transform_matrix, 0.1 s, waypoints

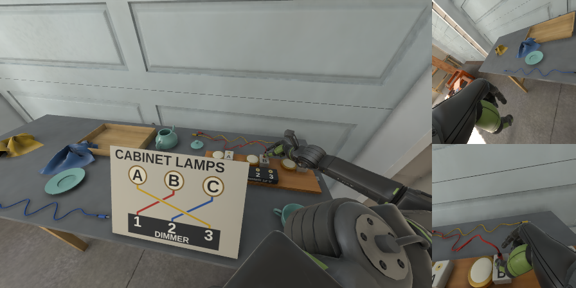R 333 -582 84, 66 23 -71, 34 -94 2, 14, tips 15 27 124, 15 67 125, 7 43 73, -10 41 62, -22 40 58. L 459 404 323, 0 0 -100, -100 0 0, 14, tips 15 -26 124, 15 -67 125, 6 -43 74, -10 -40 66, -21 -39 60. Base. Head -40 39. Camera 86 -56 560, 59 -50 -63, -64 -76 0
right matrix: 0.665 0.343 0.663 0.333 0.255 -0.939 0.230 -0.582 0.702 0.016 -0.712 0.084; gripper: 0.014; thumb: 0.015 0.027 0.124; index: 0.015 0.067 0.125; middle: 0.007 0.043 0.073; ring: -0.010 0.041 0.062; little: -0.022 0.040 0.058
left matrix: 0.000 -1.000 -0.002 0.459 -1.000 0.000 -0.002 0.404 0.002 0.002 -1.000 0.323; gripper: 0.014; thumb: 0.015 -0.026 0.124; index: 0.015 -0.067 0.125; middle: 0.006 -0.043 0.074; ring: -0.010 -0.040 0.066; little: -0.021 -0.039 0.060
base: 0.000 0.000 0.000
head: -0.700 0.681

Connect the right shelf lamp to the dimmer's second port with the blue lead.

right matrix: 0.667 0.341 0.662 0.308 0.255 -0.940 0.228 -0.591 0.700 0.016 -0.714 0.118; gripper: 0.015; thumb: 0.015 0.026 0.125; index: 0.015 0.068 0.125; middle: 0.007 0.043 0.074; ring: -0.010 0.041 0.064; little: -0.021 0.039 0.059
left matrix: 0.000 -1.000 -0.002 0.459 -1.000 0.000 -0.003 0.405 0.003 0.002 -1.000 0.322; gripper: 0.013; thumb: 0.015 -0.027 0.125; ring: -0.010 -0.040 0.065; little: -0.021 -0.039 0.059
base: 0.000 0.000 0.001
head: -0.690 0.682
